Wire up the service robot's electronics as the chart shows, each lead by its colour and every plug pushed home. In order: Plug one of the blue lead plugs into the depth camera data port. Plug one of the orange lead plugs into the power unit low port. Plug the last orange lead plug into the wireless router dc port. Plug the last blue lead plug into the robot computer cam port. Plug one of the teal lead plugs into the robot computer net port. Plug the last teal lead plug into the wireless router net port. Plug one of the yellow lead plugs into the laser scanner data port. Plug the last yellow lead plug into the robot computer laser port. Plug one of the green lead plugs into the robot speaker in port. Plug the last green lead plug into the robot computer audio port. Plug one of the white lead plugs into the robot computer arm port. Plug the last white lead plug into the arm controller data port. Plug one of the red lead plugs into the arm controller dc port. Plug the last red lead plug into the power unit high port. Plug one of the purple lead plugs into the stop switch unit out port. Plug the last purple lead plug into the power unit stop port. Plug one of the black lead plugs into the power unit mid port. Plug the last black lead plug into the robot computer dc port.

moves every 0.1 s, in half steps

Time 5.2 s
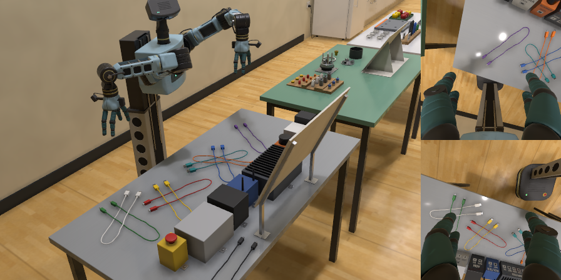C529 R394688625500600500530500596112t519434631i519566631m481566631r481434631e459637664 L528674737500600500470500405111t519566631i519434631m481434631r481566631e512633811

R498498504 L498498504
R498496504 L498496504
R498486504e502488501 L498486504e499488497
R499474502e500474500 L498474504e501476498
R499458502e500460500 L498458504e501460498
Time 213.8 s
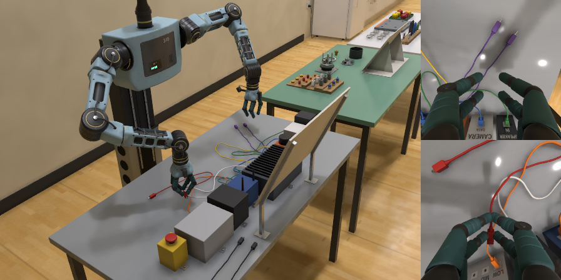C529 R461742583499600502589500546000t518496630i519505631m481510630r481488630e390659570 L539730724500600500560500580025t519521631i519479631m481479631r481521631e515619770

R579522460500390500500
R574532458500422500500
R560536462500454500500
R537528473
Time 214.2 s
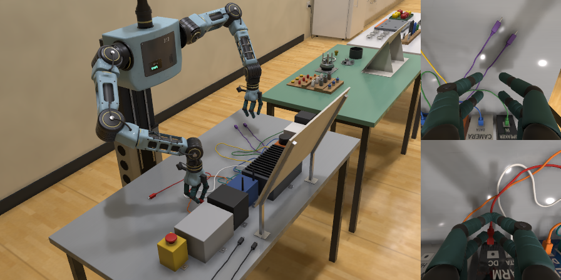C529 R473747576497600502562500579000t518496630i519506631m481510630r481488630e403661571 L539730724500600500560500580025t519521631i519479631m481479631r481521631e515619770

R518514486499492497500
hold
hold
hold
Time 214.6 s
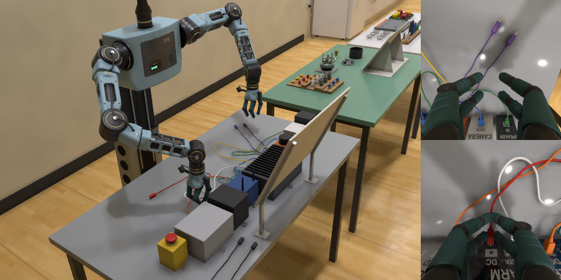C529 R474748575498600502560500580000t518496630i519506631m481510630r481488630e405662572 L539730724500600500560500580025t519521631i519479631m481479631r481521631e515619770

hold
hold
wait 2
R503500495500496500500
R510500489500492500500
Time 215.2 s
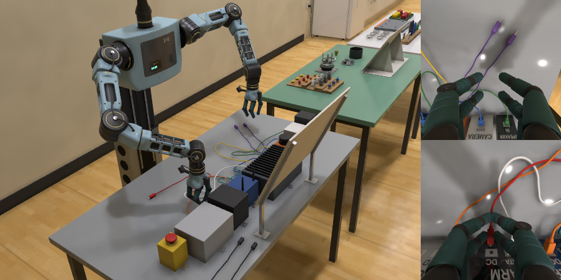C529 R475749575498600502559500580000t518497630i519506631m481510630r481488630e405662572 L539730724500600500560500580025t519521631i519479631m481479631r481521631e515619770

R515500487500492500500
R517500488
R514500489
R512498488
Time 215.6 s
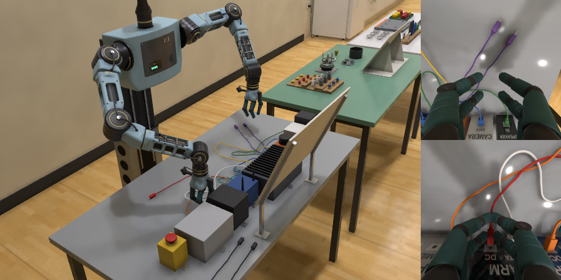C529 R477749573498600502557500582000t518497630i519506631m481510630r481488630e408662573 L539730724500600500560500580025t519521631i519479631m481479631r481521631e515619770

R510498489498500499500
R508498493
hold
R505500494
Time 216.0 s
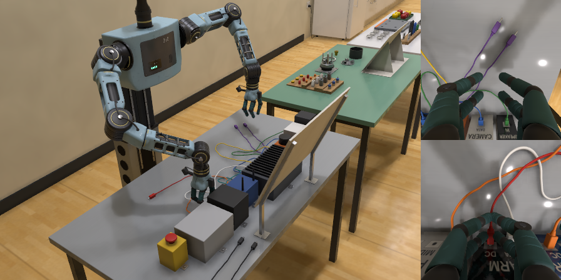C529 R478749572498600501557500582000t518497630i519506631m481510630r481488630e410662574 L538730724500600500560500580025t519521631i519479631m481479631r481521631e515619770

hold
R503500495
hold
hold
